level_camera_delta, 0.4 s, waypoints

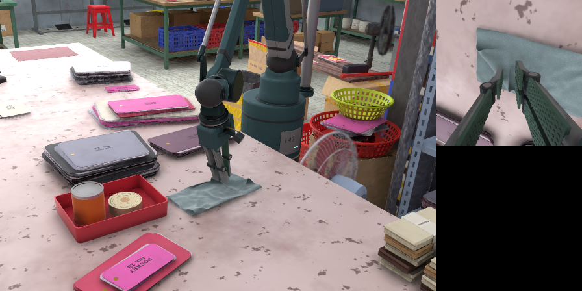R 41 700 1354, 17 96 22, -58 28 -76, 24. Camera 1515, 1 41 91, 100 -3 0

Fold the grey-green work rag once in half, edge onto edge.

R509505502494499505503
